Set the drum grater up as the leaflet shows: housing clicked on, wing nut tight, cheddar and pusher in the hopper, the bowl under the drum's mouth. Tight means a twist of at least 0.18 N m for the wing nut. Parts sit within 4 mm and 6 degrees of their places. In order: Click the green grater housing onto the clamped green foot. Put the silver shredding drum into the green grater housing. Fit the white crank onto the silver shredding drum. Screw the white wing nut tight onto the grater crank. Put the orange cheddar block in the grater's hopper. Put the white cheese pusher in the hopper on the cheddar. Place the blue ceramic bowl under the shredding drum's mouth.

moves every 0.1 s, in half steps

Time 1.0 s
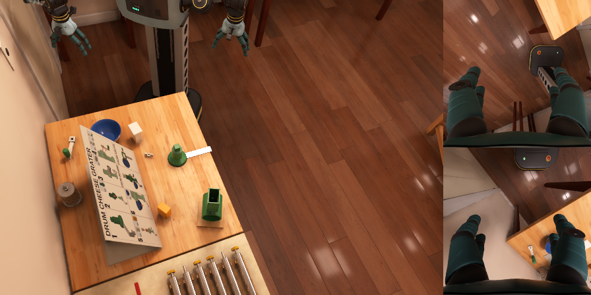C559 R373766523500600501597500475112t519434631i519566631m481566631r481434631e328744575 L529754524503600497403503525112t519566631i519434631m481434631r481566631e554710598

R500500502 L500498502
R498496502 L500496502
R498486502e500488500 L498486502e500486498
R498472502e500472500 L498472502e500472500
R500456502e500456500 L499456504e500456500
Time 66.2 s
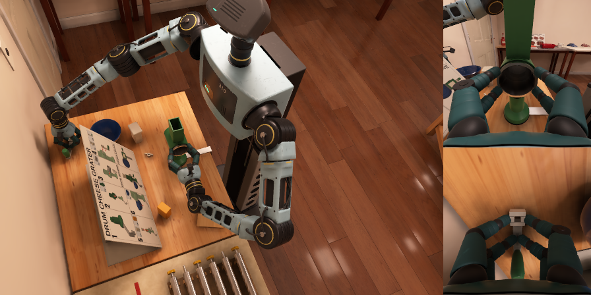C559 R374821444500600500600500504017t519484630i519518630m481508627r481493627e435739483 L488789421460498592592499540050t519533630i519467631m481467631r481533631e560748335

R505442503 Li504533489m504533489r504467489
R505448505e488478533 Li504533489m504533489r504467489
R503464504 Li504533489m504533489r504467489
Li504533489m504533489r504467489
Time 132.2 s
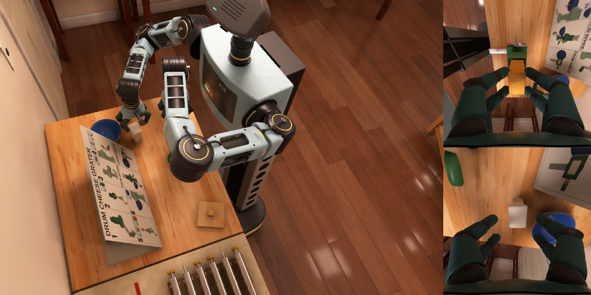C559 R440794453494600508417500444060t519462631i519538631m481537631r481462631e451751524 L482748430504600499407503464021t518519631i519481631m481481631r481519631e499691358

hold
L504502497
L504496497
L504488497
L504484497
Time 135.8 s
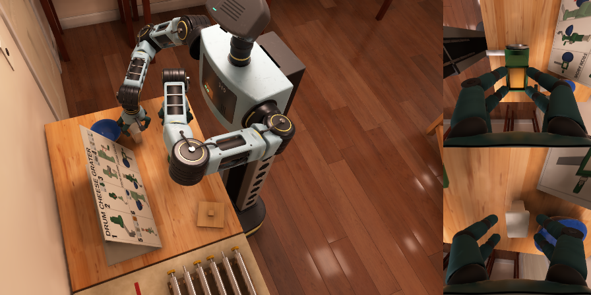C559 R439804454495599509416501445060t519462631i519538631m481537631r481462631e453752525 L482759430504600499407503464030t518523631i519476631m481476631r481523631e498696358

R502522502 L506444477507508503500i500487499m500488500r500513500
L506420458511516506500t500509500i500491500r500509500
L507398429519526513500i500497500m500497500
L506384403526536518500
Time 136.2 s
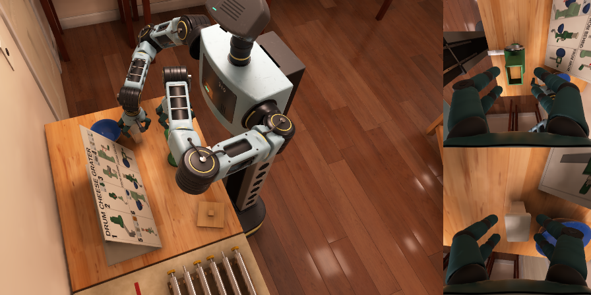C559 R439806454495600509416500445060t519462631i519538631m481538631r481462631e454753525 L482747424500600505404502472052t518534631i519465631m481466631r481533631e504693351

L508382380531546525500
L512386366534554532500
L516398355538560540500
L523412347539564546500
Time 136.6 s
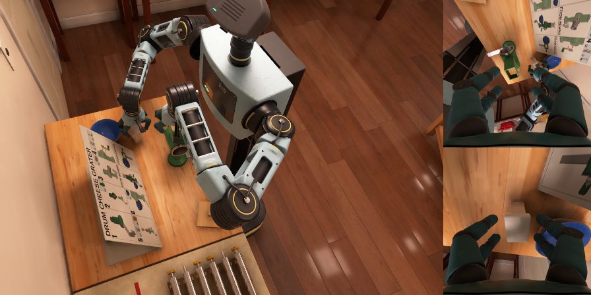C559 R439806454495600509416500445060t519462631i519538631m481538631r481462631e454752525 L482730405488596526401488499052t518534631i519465631m481466631r481534631e526697331

L532434344536562550500
L540458342532558553500
L547484349528550552500
L549506361523542547500
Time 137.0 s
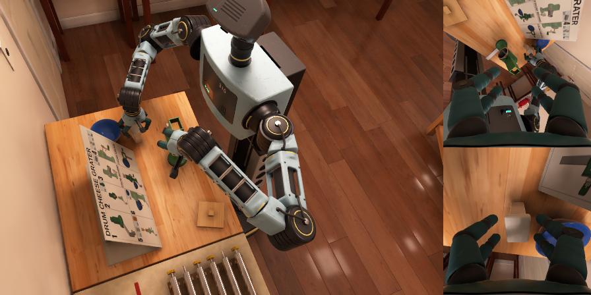C559 R439806454495599509416500445060t519462631i519538631m481537631r481462631e454752525 L486723385477585546409464521052t518534631i519465631m481466631r481534631e561708323

R500500502 L542516386517532538500
L533518417511522528500
L519512450
L510508476501506508500
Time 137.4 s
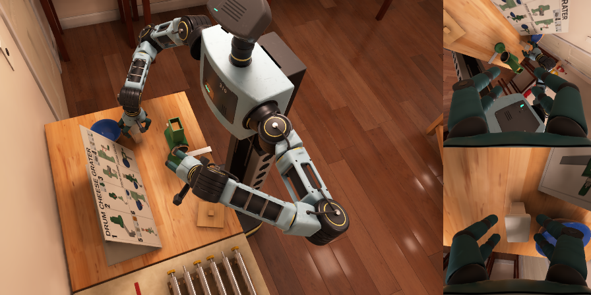C559 R439806454495599509416500445060t519462631i519538631m481537631r481462631e454752525 L491725369470576557421446530052t518534631i519465631m481466631r481534631e582708328

L504502491
L504500499500502500500
hold
hold
L502500502
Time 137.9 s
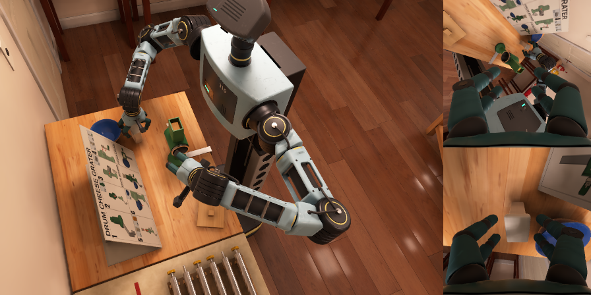C559 R439806454495599509416500445060t519462631i519538631m481537631r481462631e454752525 L492725369470576558422446530052t518534631i519465631m481466631r481534631e584708328

Rt500506500i500494500m500494500r500506500
Rt500512500i500488500m500488500r500512500
Rt500512500i500488500m500488500r500512500
Rt500512500i500488500m500488500r500512500
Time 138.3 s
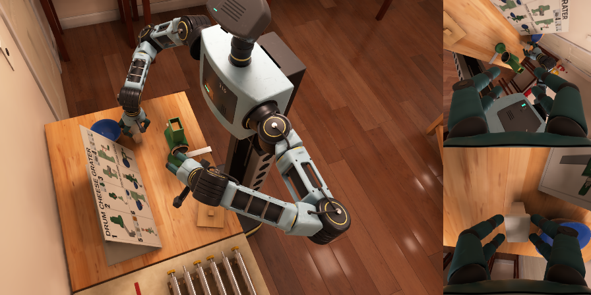C559 R439806454495599509416500445039t519473631i519528631m481528631r481472631e454752525 L492726369470576558422446531052t518534631i519465631m481466631r481534631e583708328

Rt500503499i500495499m500496499r500505499
Rt500510497i500485496m500486496r500515496
Rt500517494i500473490m500473490r500526490
Rt500522491i500466485m500467485r500533485
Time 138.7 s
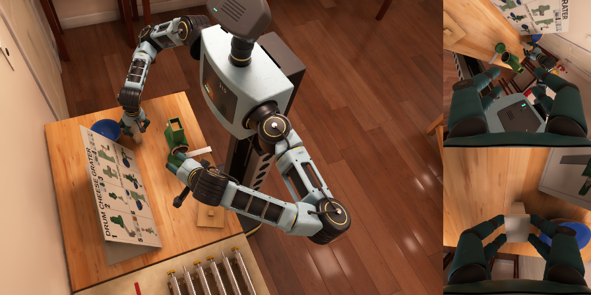C559 R439806454495599509416500445034t519475630i519526631m481525631r481475631e454752525 L492726369470576558422446531052t518534631i519465631m481466631r481534631e583708328

Rt500521492r500532486
R500492502m500468486
R500482502r500531487
R500466502
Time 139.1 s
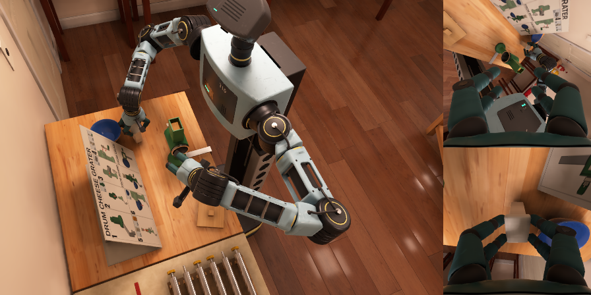C559 R439805454495599509416500445033t519476630i519526631m481525631r481475630e453752525 L492726369470576558422446531052t518534631i519465631m481466631r481534631e583708328

R500452502
R502448500
R502452500
R502468500
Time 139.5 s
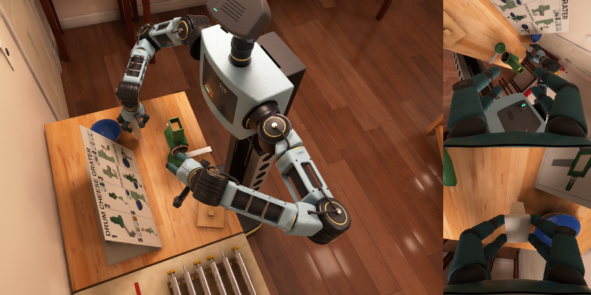C559 R439798454495599509416500445033t519476630i519526631m481525631r481475630e452751525 L492726369470576558422446531052t518534631i519465631m481466631r481534631e583708328

hold
R500492502
hold
hold
hold
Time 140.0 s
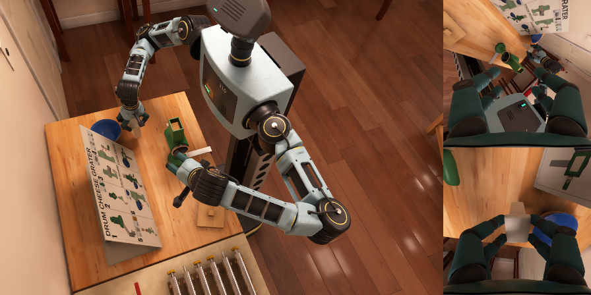C559 R439796453495599509416500445033t519476630i519526631m481525631r481475630e451751525 L492726369470576558422446531052t518534631i519465631m481466631r481534631e583708328

R509486494502502502500e487494486
R517470485507504505500e476492470
R531446468512508508500e458492441
R542426454514510510500e431466415
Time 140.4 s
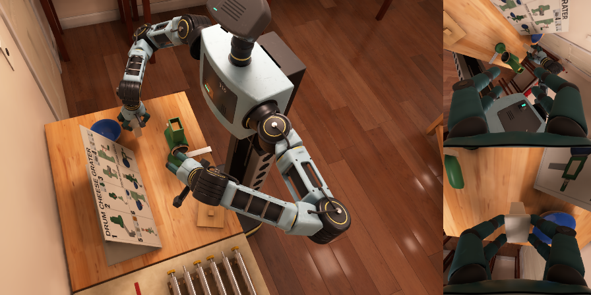C559 R440794452494599511416500446033t519476630i519526631m481525631r481475630e449750521 L492725369470576558422446531052t518534631i519465631m481466631r481534631e584707328

R549410446516512509500e408428399
R551400448516512509500e399392393
R552388452516514507500e406368389
R555374457511514506500e423358394
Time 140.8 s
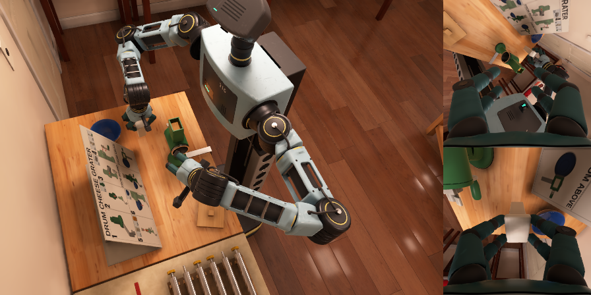C559 R448779443489597519413500452033t519476630i519526631m481525631r481475630e435738506 L492726368470576558422446531052t518534631i519465631m481466631r481534631e584707328

R558360463500514498500e444350419
R561348468488510488500e461344456
R564348470469506477500e480350500 Le500502498
R571352468458502469500e493368528
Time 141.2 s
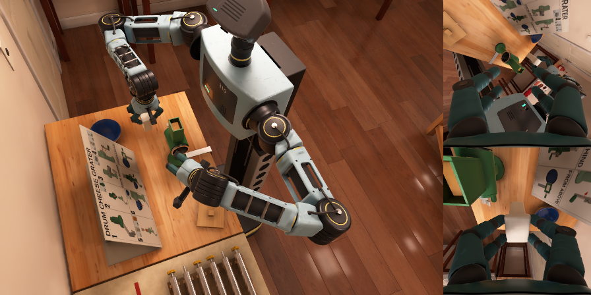C559 R457757437492598516410500456033t519476630i519526631m481525631r481475630e427715496 L492726368470576558422446530052t518534631i519465631m481466631r481534631e584707328

R587370464458502469500e501394514
R601392463467502478500
R613424473488506492500
R613456485509510506500
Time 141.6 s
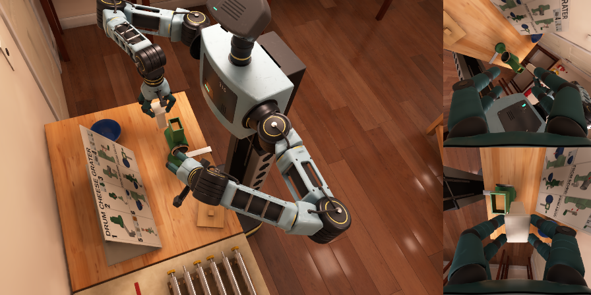C559 R468741432503600499410502457033t519476630i519526631m481525631r481475630e427700495 L492725369470576558422446531052t518534631i519465631m481466631r481534631e584707328

R596488501519510515500
R569512510521508516500
R541524513
R518524511
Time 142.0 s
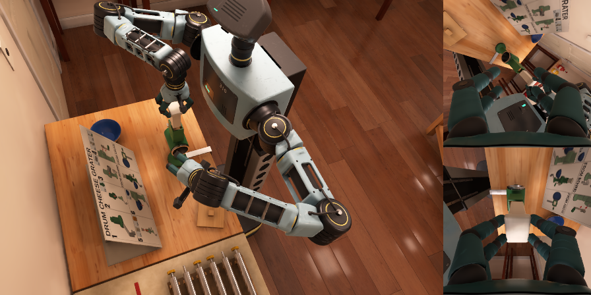C559 R482739431496600508408499462033t519476630i519526631m481525631r481475630e430694479 L492726368470576558422446530052t518534631i519465631m481466631r481534631e584707328

R506516509502502502500
hold
hold
hold
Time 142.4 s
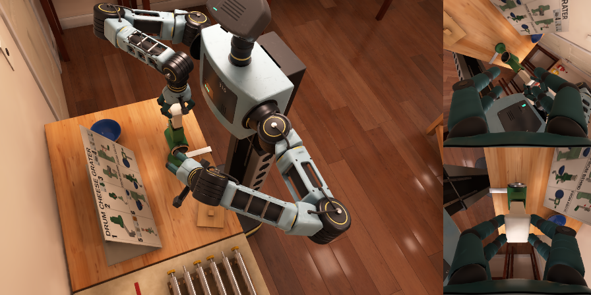C559 R483742432495599509407499462033t519476630i519526631m481525631r481475630e430694478 L492726369470576558422446531052t518534631i519465631m481466631r481534631e584707328

hold
hold
R501500504
hold
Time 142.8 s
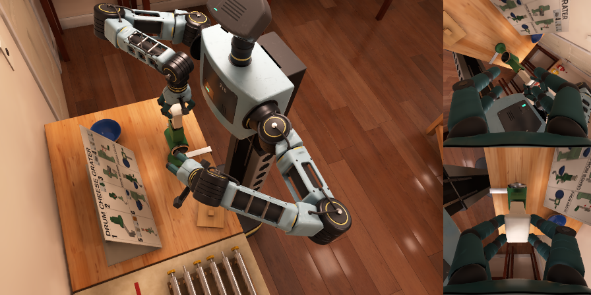C559 R483742432495599509407499462033t519476630i519526631m481525631r481475630e430694478 L492726368470576558422446530052t518534631i519465631m481466631r481534631e584707328

R501500504
R501500506
hold
hold
R501500504
Rt500519494i500467485
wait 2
R497504505
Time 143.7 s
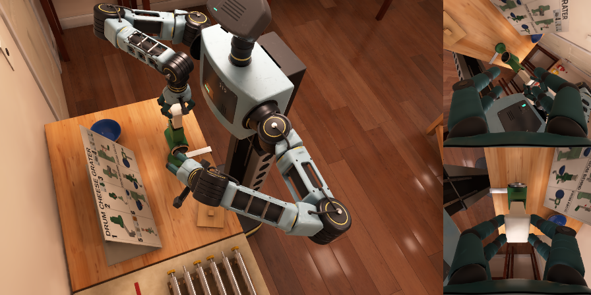C559 R483742432495599509407499462034t519476630i519526631m481525631r481475630e430695478 L492726368470576558422446530052t518534631i519465631m481466631r481534631e584707328

R495510505
hold
hold
hold
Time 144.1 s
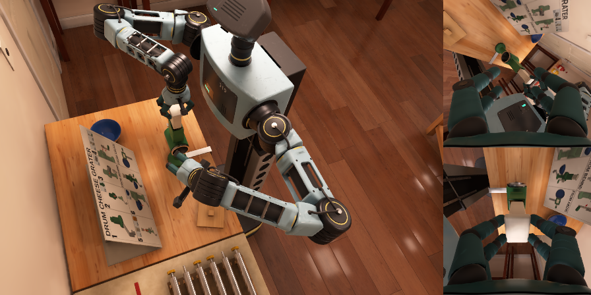C559 R482743432495599509407499462034t519476630i519526631m481525631r481475630e430695479 L492726369470576558422446530052t518534631i519465631m481466631r481534631e584707328

R501500504
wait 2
R501502504
R501506504
R501510504
R501512504
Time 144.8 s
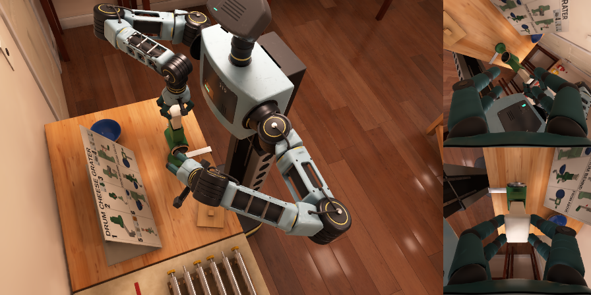C559 R482744432495599509407499462034t519476630i519526631m481525631r481475630e429696479 L492726368470576558422446530052t518534631i519465631m481466631r481534631e584707328

hold
hold
hold
hold
R502506502
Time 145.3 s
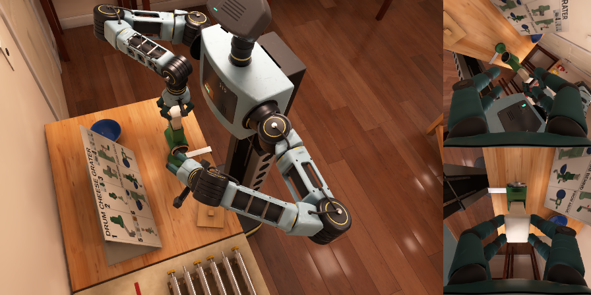C559 R482745432495599509407499462034t519476630i519526631m481525631r481475630e429696479 L492726368470576558422446530052t518534631i519465631m481466631r481534631e584707328

R502512502
R500518502
R501518504
hold
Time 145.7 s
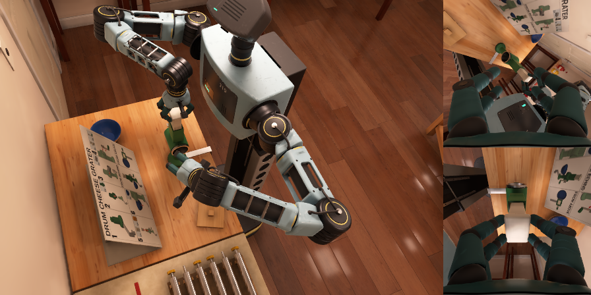C559 R482747432495599509407499462034t519476630i519526631m481525631r481475630e429697479 L492726368470576558422446530052t518534631i519465631m481466631r481534631e584707328

R501508504m500467485
hold
hold
hold
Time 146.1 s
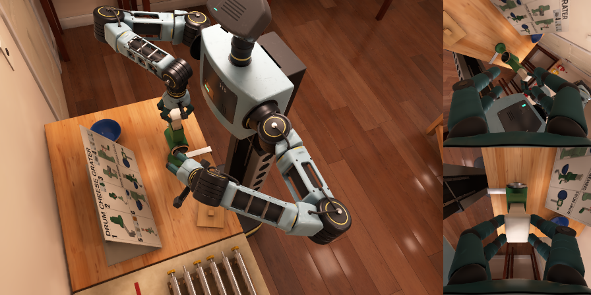C559 R482748432495599509407499462034t519476630i519526631m481525631r481475630e429698479 L492726369470576558422446531052t518534631i519465631m481466631r481534631e584707328

Rt500515496i500474490m500475490r500524491
Rt500505499i500491498m500491498r500508498
Rt500499500i500501500m500501500r500499500
R501498504t500497500i500503500m500503500r500497500
R501488504t500495500i500505500m500505500r500495500
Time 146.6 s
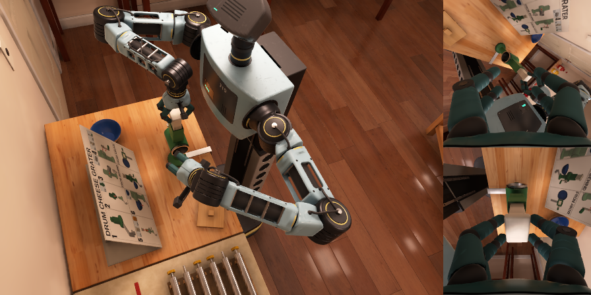C559 R482748432495599509407499462038t519474631i519528631m481527631r481473631e429698479 L492726368470576558422446530052t518534631i519465631m481466631r481534631e584707328

R501474504t500488500i500512500m500512500r500488500
R489454508498494498500i500510500 L501498504
R470436516497486496500i500507500m500508500r500492500e499468549
R436430530494474491500m500503500e496474598
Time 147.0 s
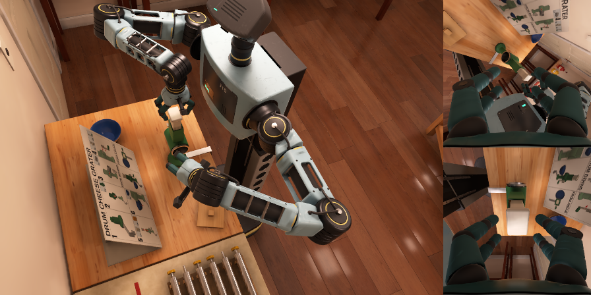C559 R481743433495600508408499460058t519463631i519537631m481537631r481463631e429696482 L492726368470576558422446530052t518534631i519465631m481466631r481534631e584707328

R405436546492460489500e495496637
R377460559487450486500e501532669
R360490569483442487500e515556682
R354528570479438488500
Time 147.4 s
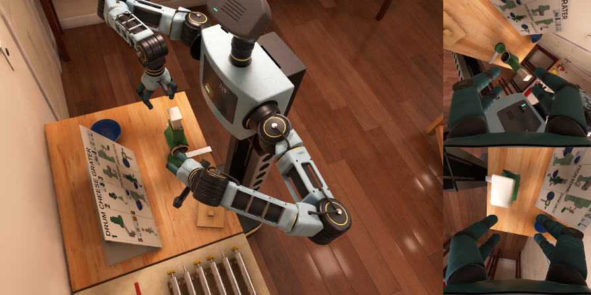C559 R465735439502600502420502440060t519462631i519538631m481538631r481462631e429698505 L492725369470576558422446530052t518534631i519465631m481466631r481534631e584707328

R356560567476438492500
R361588564471438497500
R369604561468440502500
R374612564462440505500
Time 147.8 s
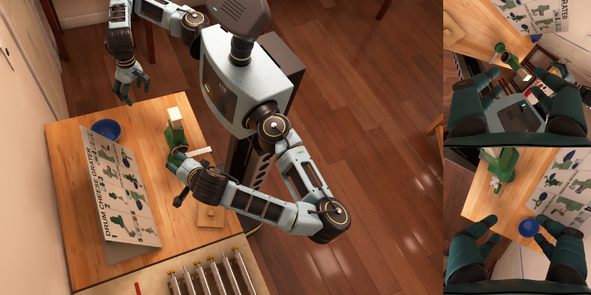C559 R445746448508599488443495418060t519462631i519538631m481538631r481462631e438708530 L492725369470576558422446530052t518534631i519465631m481466631r481534631e584707328

R378612567459438508500
R381608573457436512500
R384602576456434516500
R388602576457434518500
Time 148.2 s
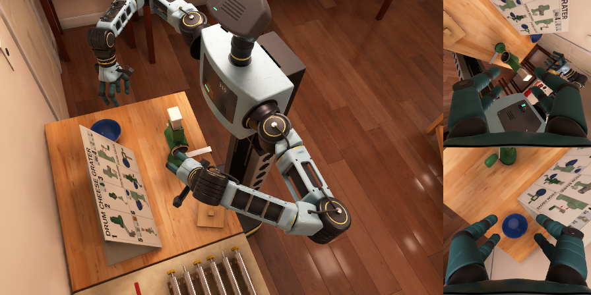C559 R427761458513595470473474407060t519462631i519538631m481538631r481462631e451710545 L492725369470576558422446530052t518534631i519465631m481466631r481534631e584707328

R394608575459436520500
R405624566463440521500
R413640559469444522500
R426650548475450521500
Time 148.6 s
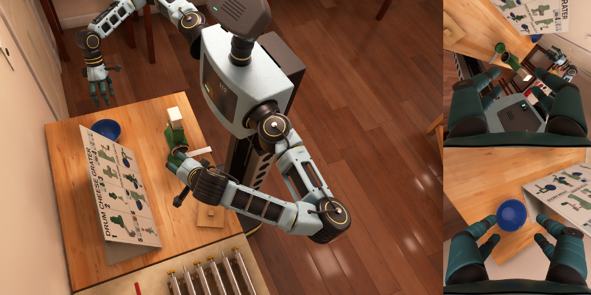C559 R412778467517588456506454411060t519462631i519538631m481538631r481462631e453711546 L492725369470576558422446530052t518534631i519465631m481466631r481534631e583707328

R438650540481456518500
R453630529484466515500
R467600520490476512500
R482564513
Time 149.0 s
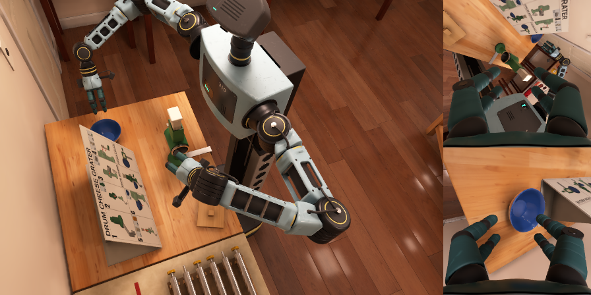C559 R404797472520585451526447419060t519462631i519538631m481538631r481462631e447718540 L491725369470576558422446531052t518534631i519465631m481466631r481534631e584707328

hold
hold
hold
hold
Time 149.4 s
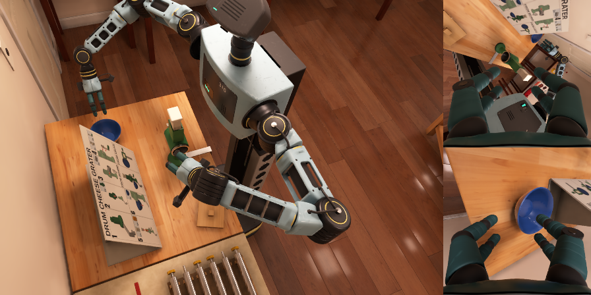C559 R402803473520585451531447421060t519462631i519538631m481538631r481462631e446720539 L492725369470576558422446531052t518534631i519465631m481466631r481534631e584707328

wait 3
R504498499
R504498497
hold
R504498497
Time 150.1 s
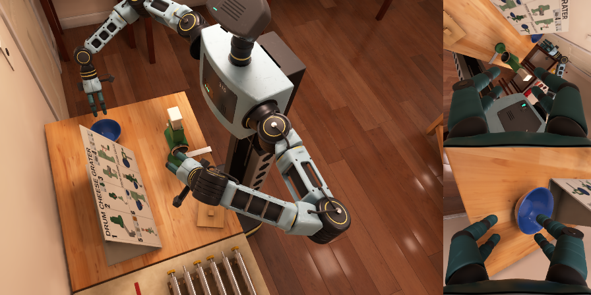C559 R402803473520585451531447421060t519462631i519538631m481538631r481462631e446720539 L492725369470576558422446531052t518534631i519465631m481466631r481534631e584707328

hold
hold
hold
R503506495t500505500i500495500m500495500r500505500
R506516489t500503500i500498500m500498500r500502500
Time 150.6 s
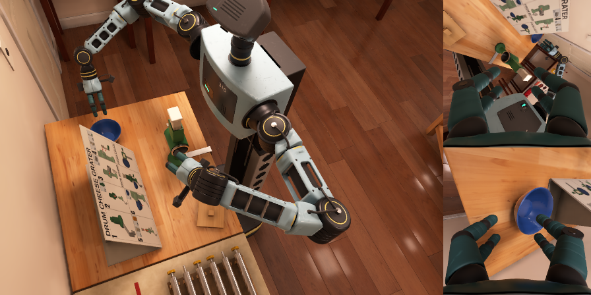C559 R402803473520585451531447421059t519462631i519537631m481538631r481462631e446720539 L492725369470576558422446531052t518534631i519465631m481466631r481534631e584707328

R510532478t500507500i500489499m500489499r500511499
R513546469i500496500m500496500r500505500
R514552467498500500500t500505500i500495500m500495500r500505500
R515550469t500505501i500495501m500496501r500504501e483522473
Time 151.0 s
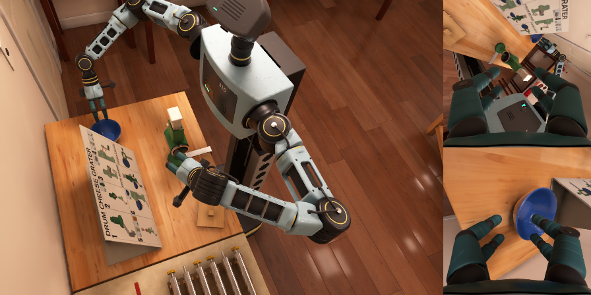C559 R404809469520585451531447421046t519469631i519531631m481531631r481469630e445723536 L491725369470576558422446531052t518534631i519465631m481466631r481534631e583707328

R514540477i500495500m500496500
R509526484t500501500i500497500m500498500r500502500
Rt500511497i500484496m500484496r500516496
R503506495t500501500i500499500m500499500r500501500
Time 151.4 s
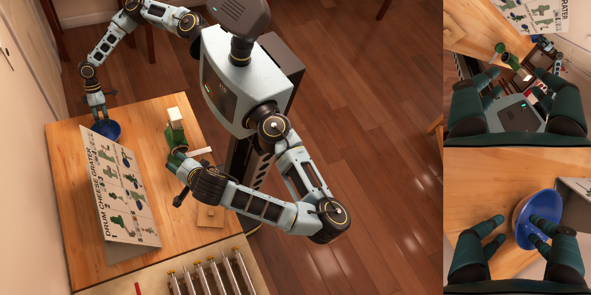C559 R405814466520584450531446422035t519474631i519525631m481526631r481474631e443725534 L491725369470576558422446531052t518534631i519465631m481466631r481534631e584707328

Rt500507499i500490498m500491498r500509498
Rt500496501i500506501m500505501r500495501
Ri500505501m500504501r500496501
hold
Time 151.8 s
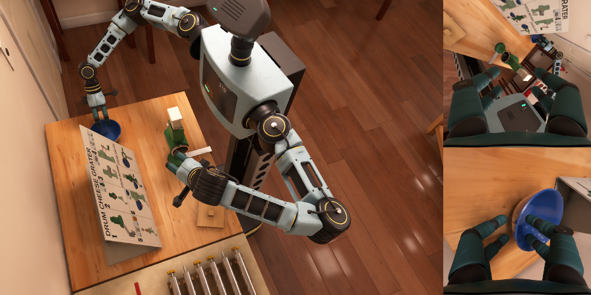C559 R405814465520584450531446421031t519476631i519522630m481523630r481477630e443725533 L492725369470576558422446531052t518534631i519465631m481466631r481534631e584707328

Rt500504501i500497501m500497501r500503501
Rt500504500i500496500m500496500r500504500
Rt500505500i500495500
Rt500505500i500495500m500495500r500505500
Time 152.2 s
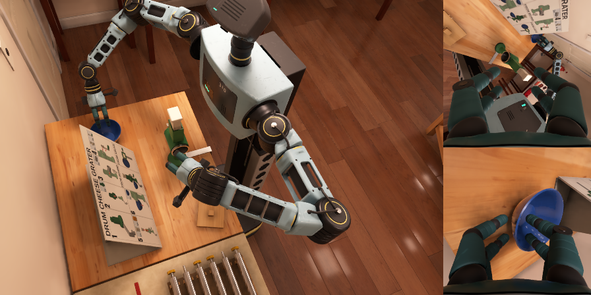C559 R405814465520584450531446421027t519478631i519521631m481521631r481478631e443725533 L492725369470576558422446531052t518534631i519465631m481466631r481534631e584707328

Rt500505500i500495500
Rt500505500i500495500m500496500r500504500
Rt500505500i500495500m500496500r500504500
Rt500505500i500495500m500496500r500504500
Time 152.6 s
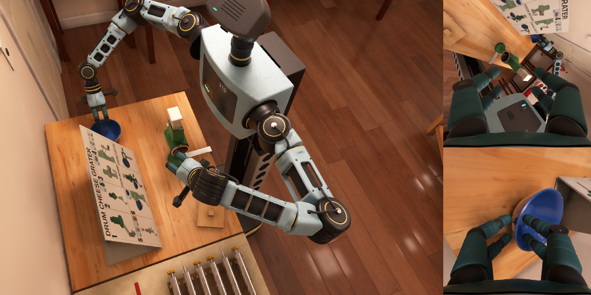C559 R405814465520584450531446421015t519484631i519516631m481517631r481483631e443725533 L492725369470576558422446531052t518534631i519465631m481466631r481534631e584707328

Rt500505500i500495500m500496500r500504500
Rt500505500i500495500m500496500r500504500
Rt500505500i500495500m500496500r500504500
Rt500505500i500495500m500496500r500504500
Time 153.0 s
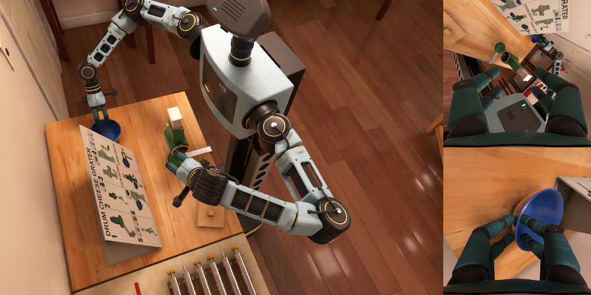C559 R405814465520584450531446421004t519490631i519510631m481513631r481487631e443725533 L492725369470576558422446531052t518534631i519465631m481466631r481534631e583707328

Rt500500499i500497500m500496500r500504500
Rt500499499i500500499m500496500r500504500
R502498502i500500499m500496500r500504500
R502492502t500504499i500493497m500495498r500505498
R502482502t500513495i500480491m500483491r500517491
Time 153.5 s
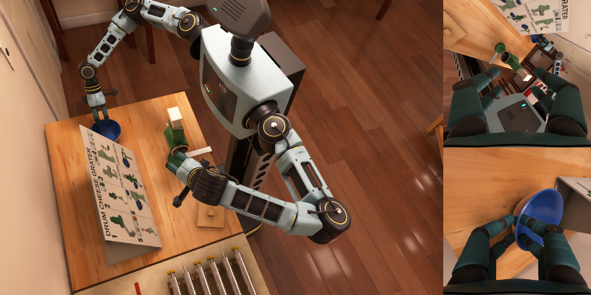C559 R405814465520584450531446421004t519490631i519510631m481509631r481490631e443725534 L492725369470576558422446531052t518534631i519465631m481466631r481534631e583707328

R502466500t500520490i500470482m500473483r500527483
R500450500t500521488i500468479m500470480r500530480
R502446500
R502450502t499519489r500528482
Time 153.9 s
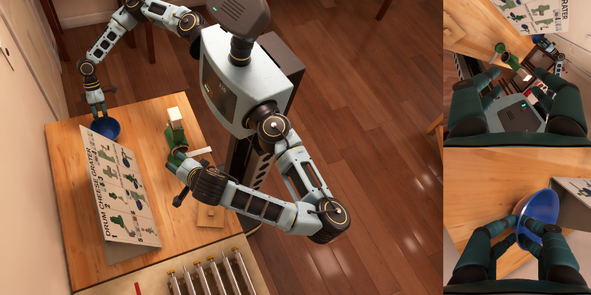C559 R405809465520585450531447421000t519493630i519508631m481508630r481493630e444723536 L491725369470576558422446531052t518534631i519465631m481466631r481534631e584707328

R502466502
R502480502
hold
hold
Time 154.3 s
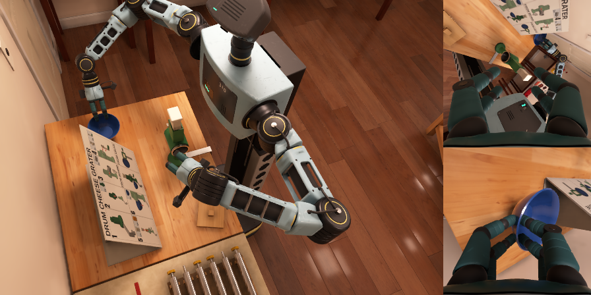C559 R405805466520585450531447421000t519493630i519508631m481508630r481493630e445721537 L492725369470576558422446531052t518534631i519465631m481466631r481534631e584707328

hold
R517496505500492498500
R534492508499482496500
R565488508501466496500
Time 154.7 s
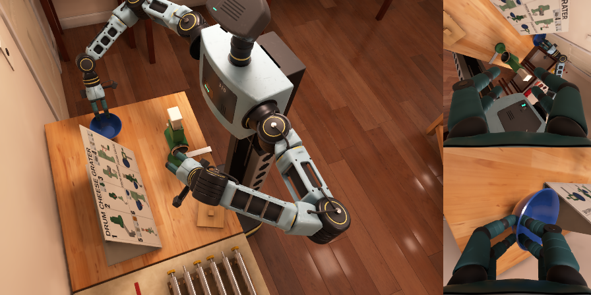C559 R407804466523584451534446423000t519493630i519508631m481508630r481493630e445721537 L491725369470576558422446531052t518534631i519465631m481466631r481534631e584707328

R592482503501454494500
R611478486501444494500
R617476462501440494500
R612476435501442496500
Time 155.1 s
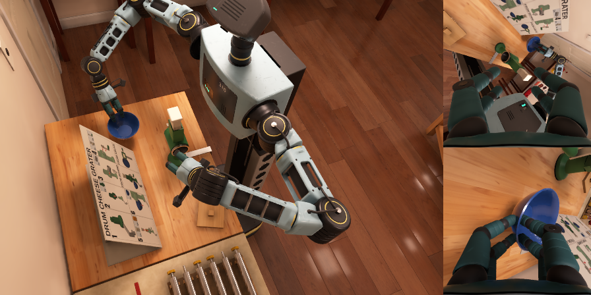C559 R423801464537584460552446434000t519493630i519508631m481508630r481493630e446720539 L492725369470576558422446531052t518534631i519465631m481466631r481534631e584707328

R602476412504448497500e465516454
R590478392504454499500
R581480379504460501500
R574484372504466501500
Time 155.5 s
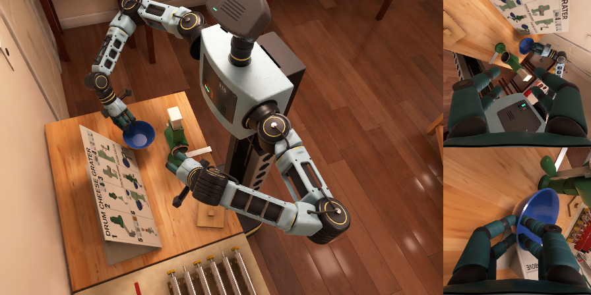C559 R437798448546585473567447448000t519493629i519508631m481508630r481493630e440723531 L491725369470576558422446531052t518534631i519465631m481466631r481534631e583708328

R567486370503468504500t500518490i500468478r500527483
R565490366503470504500
R562494364503470506500e460526363
R565500366505470505500e470524351
